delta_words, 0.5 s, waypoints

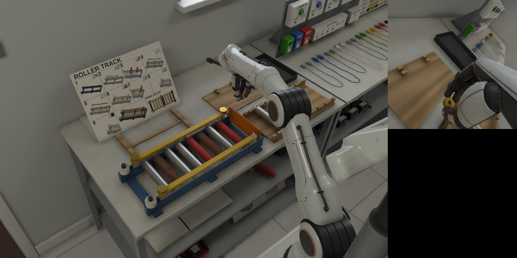R 208 1010 1251, 1 100 -4, 60 2 80, 19, tips 22 47 176, 35 87 178, 9 87 177, -14 61 80, -31 60 72. Base. Camera 1106, 0 70 72, 100 0 0

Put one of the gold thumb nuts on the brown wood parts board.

R left 4 down 35 away 67 tipaway 2 ccw 31 tipleft 1 close 15t501514496i498493498m499493497r500500500l501500500 B500500500
